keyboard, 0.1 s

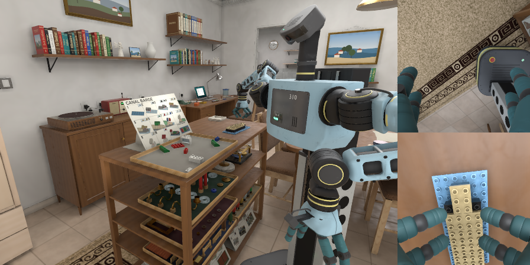R 301 350 1564, 0 100 1, 71 0 -71, 34, tips 19 -25 109, 19 25 109, -19 25 109, -19 -25 110. L 264 422 425, 0 100 0, -31 0 95, 112, tips 19 66 131, 19 -66 131, -19 -66 131, -19 66 131. Base. Camera 421, 0 27 96, 100 2 0

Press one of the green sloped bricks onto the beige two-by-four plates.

-
